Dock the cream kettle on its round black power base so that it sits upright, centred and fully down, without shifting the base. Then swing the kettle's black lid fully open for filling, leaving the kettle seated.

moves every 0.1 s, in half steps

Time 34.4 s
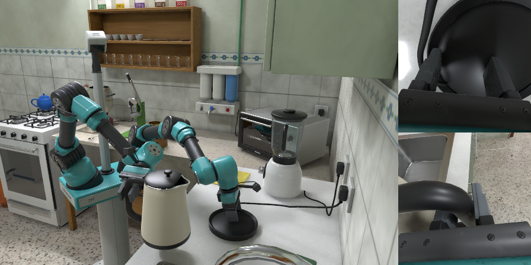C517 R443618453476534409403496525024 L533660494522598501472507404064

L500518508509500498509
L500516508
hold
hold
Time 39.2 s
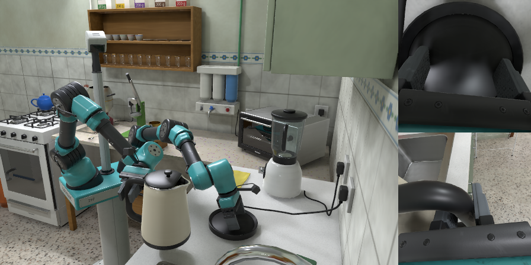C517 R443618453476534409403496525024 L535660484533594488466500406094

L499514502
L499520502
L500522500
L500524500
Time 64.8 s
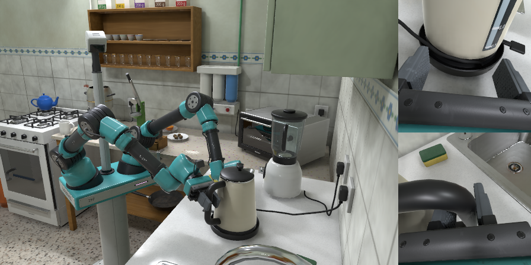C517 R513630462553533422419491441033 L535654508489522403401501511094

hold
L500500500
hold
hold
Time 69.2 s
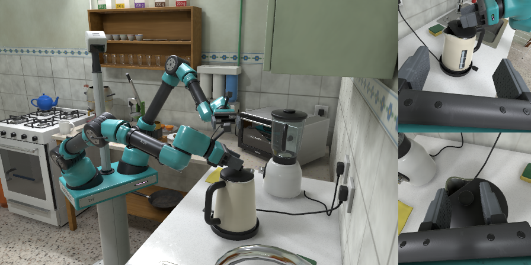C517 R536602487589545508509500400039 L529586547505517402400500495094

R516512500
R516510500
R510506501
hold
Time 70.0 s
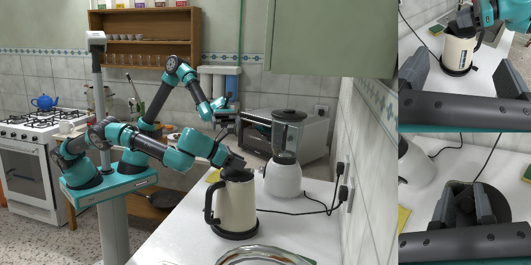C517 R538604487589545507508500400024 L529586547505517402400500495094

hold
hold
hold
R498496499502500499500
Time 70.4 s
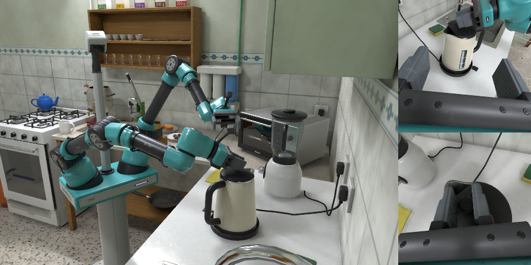C517 R538604487589545507508500400024 L529586547505517402400500495094

R497492497507498498500
R495486495512498495500
R493480494515500492497
R488474490520500489500
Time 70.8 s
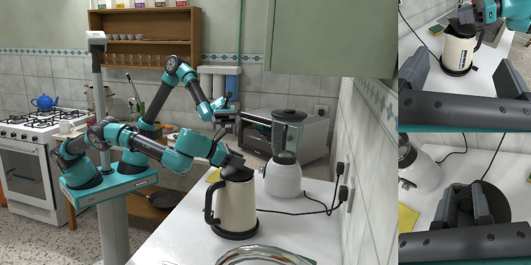C517 R537600486591540512509510401024 L529586547505517402400500495094

R484472489522498488500
R483474487525494486500
R480472484527494485500
R476474483528492483500
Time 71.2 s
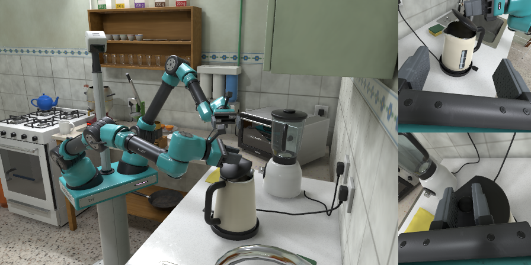C517 R533594483594526523515528405024 L529586547505517402400500495094

R472476482528490483500
R470482481526490482500
R471486479524488482500
R471490479524488482500
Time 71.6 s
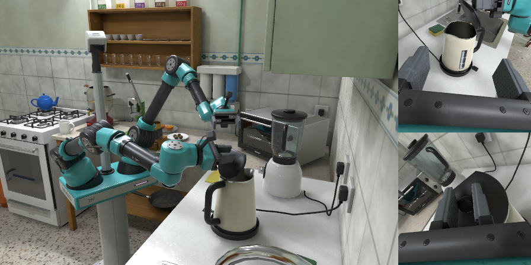C517 R527590478594507534528542414024 L529586547505517402400500495094

R472494482521488483500
R473498484517488484500
R477500485514490485500
R482502489511492489500
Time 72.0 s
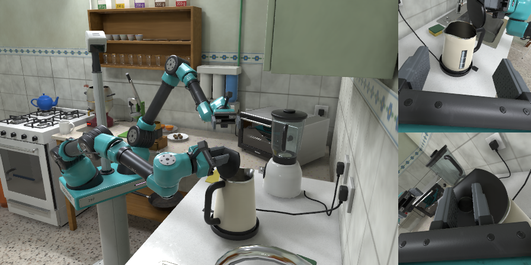C517 R521589475591490541540549423024 L529586547505517402400500495094

R488502492507492491500
R491502495504494495500
hold
hold
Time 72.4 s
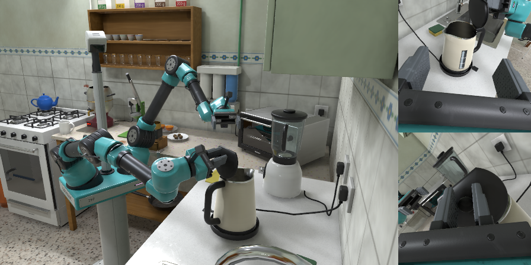C517 R519589474589486544545550425023 L529586547505517402400500495094

hold
R499502502500500500511
hold
R502502501
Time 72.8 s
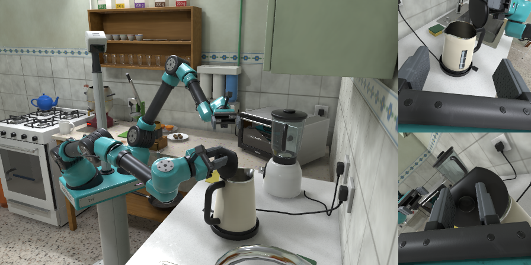C517 R519590474589486544545550425034 L529586547505517402400500495094

hold
R491502495499500502516
R476502489
R458502480
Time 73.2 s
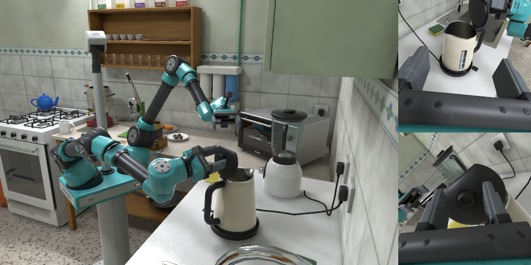C517 R516590472589486544544550425050 L529586547505517402400500495094

R445500474
R436498468
R434494467
R444492472
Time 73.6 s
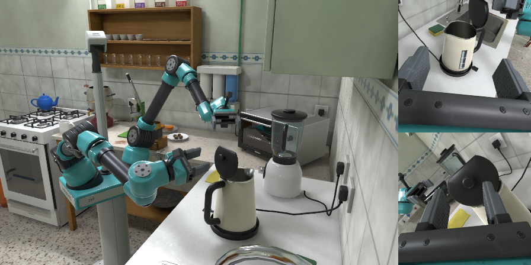C517 R502589465589486544544550425050 L529586547505517402400500495094

R454490479
R473494486
R487496494
hold
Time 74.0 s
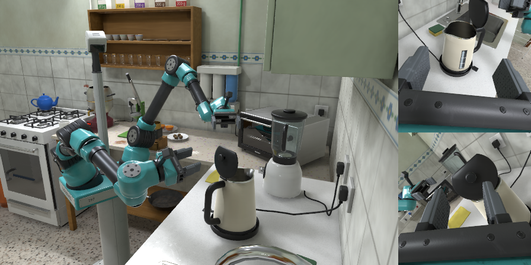C517 R497588463589487544544550425050 L529586547505517402400500495094

hold
hold
R501500504501504504500 L502516492
R500502508503506513500 L504536485
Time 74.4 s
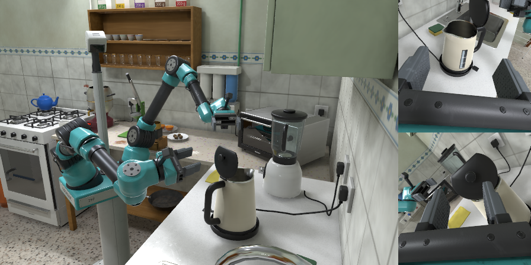C517 R497588464590489542542551425050 L529589546505517402400500495094

R497504512503510519500 L506558477
R496510515503514526500 L509574469
R495512519502518530500 L511590461502500501500
R494514521500520531500 L510598457502502501500
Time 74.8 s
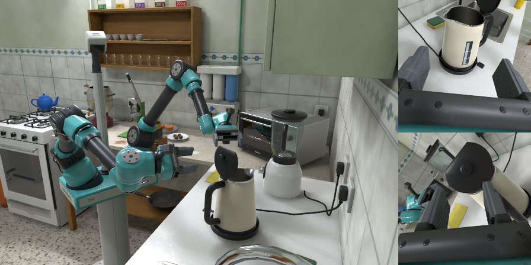C517 R496590467595506531522559422050 L531606539505518402400500495094

R494516521496520530500 L508598457504502501500
R495518519494520527500 L509598455504502499500
R495522519494522527500 L509598455504504499500
R497524520494522527500 L509596455506506500492
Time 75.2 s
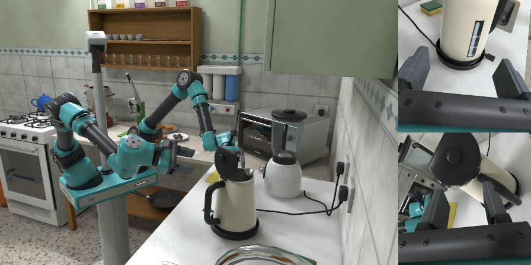C517 R495595472595527515496558419050 L533628529502521402400500498093

R497524520491524526500 L507594452506506500500
R497528518489524526500 L504592449506506500484
R498528516487524523500 L502588447508508500500
R498530514486524521500 L503582445508508500493
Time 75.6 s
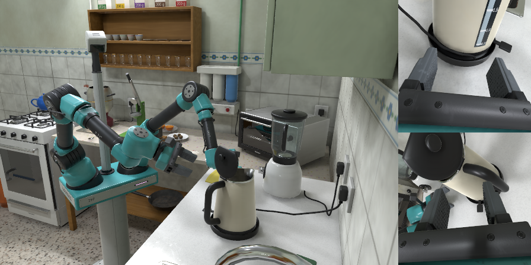C517 R495601475589545495471548417050 L534648517496526404400500504070

R498532514484524520500 L501566446506506500500
R501534513484524520500 L499548452
R501534511483526518500 L499528460502500501500
R504534509479526515500 L497518466502500501500
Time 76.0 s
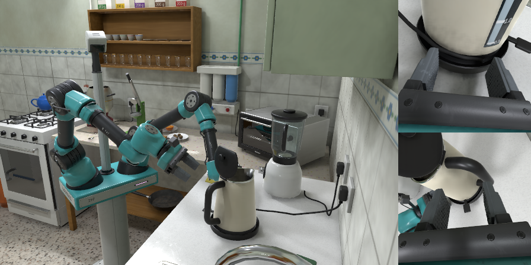C517 R495609478579555472450532419050 L534657507494529404400500506070

R505534505478524512500 L499506481
R507536504476524510500
R508534500475524508500
R511534497475524508500
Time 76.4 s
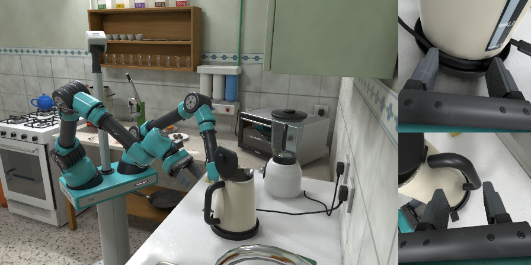C517 R497616478568553449434513426050 L533658505494529404400500506070

R514532496474524505500
R514530494473522501500
R515524490474520497500
R518522488476518497500
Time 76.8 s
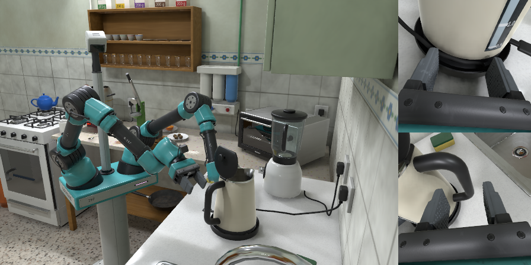C517 R500622476558540429423499437050 L533658505494529404400500506070

R513516489480514497500
R508508492487508496500
R505504497492504498500
hold
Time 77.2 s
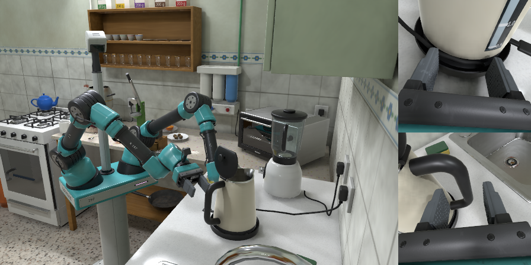C517 R502624475554533423419495441050 L533658505494529404400500506070

hold
hold
R510508486
R522514473 L499502498
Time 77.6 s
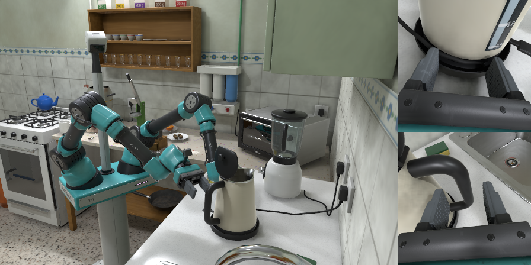C517 R504625473554533423419495441050 L534658505494529404400500506070

R528516466
R529514464 L499502498
R526514466 L499502496
R523514471
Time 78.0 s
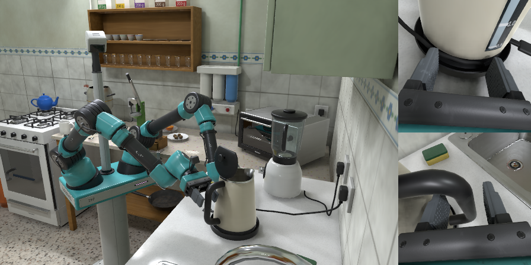C517 R510628465554533423419495441050 L533658505494529404400500506070

R519510476 L500502494
R514508479
R506504487 L499504496
R501504496
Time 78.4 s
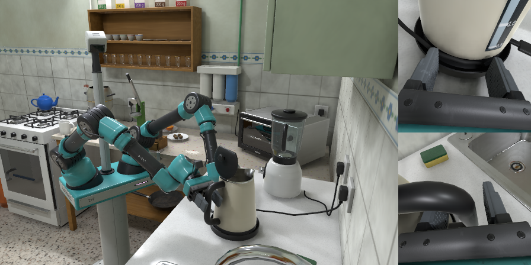C517 R512630462554533423419495441050 L534658505494529404400500506070

hold
R500500500500500500460
R500500500500500500460
R500500500500500500460
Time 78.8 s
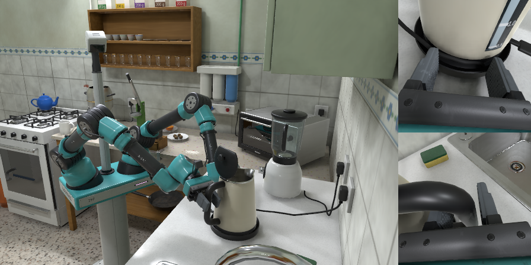C517 R512630462554533423419495441032 L534658505494529404400500506070

R500500500500500500464
hold
hold
hold
